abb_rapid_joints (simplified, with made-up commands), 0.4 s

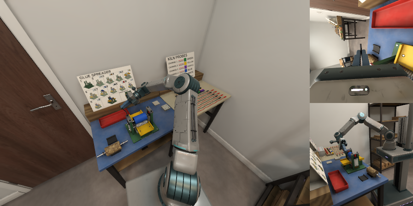R joints 33 52 47 89 30 61 -31, 601 160 1020, -13 87 -47, 21 -44 -87, 4. Torso joints 525. Base. Camera 3 123 1544, 71 -25 -66, -33 -94 0
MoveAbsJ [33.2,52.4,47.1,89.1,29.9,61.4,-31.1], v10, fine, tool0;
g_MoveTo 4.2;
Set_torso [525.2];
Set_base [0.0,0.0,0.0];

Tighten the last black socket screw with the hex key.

MoveAbsJ [38.7,49.0,49.0,98.0,36.7,49.7,-32.6], v100, fine, tool0;
g_MoveTo 0.0;
